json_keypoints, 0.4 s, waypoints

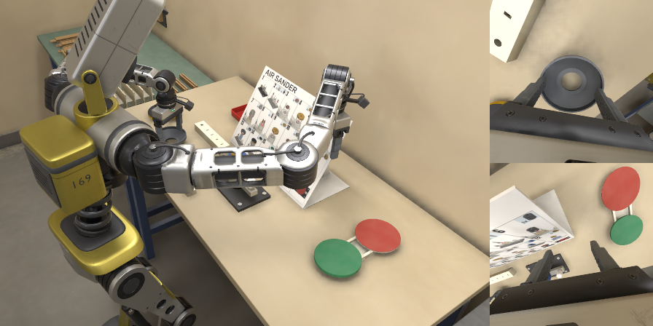R 517 -331 221, 0 0 -100, -34 -94 0, 71. L 384 238 44, 0 1 -100, -97 -25 0, 92. Base. Camera -330 -886 934, 55 57 -62, 72 -69 0
{"right": {"points": [517.5, -331.2, 341.3, 532.9, -288.5, 221.3, 501.7, -373.6, 221.3]}, "left": {"points": [384.6, 236.8, 164.3, 329.9, 223.5, 44.4, 438.5, 251.8, 44.2]}, "base": [0.0, 0.0, 0.000]}

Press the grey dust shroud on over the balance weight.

{"right": {"points": [517.4, -330.9, 341.3, 532.8, -288.2, 221.4, 501.6, -373.3, 221.3]}, "left": {"points": [385.3, 234.7, 178.7, 323.8, 219.4, 58.9, 445.6, 251.6, 58.5]}, "base": [-0.1, 0.0, 0.000]}
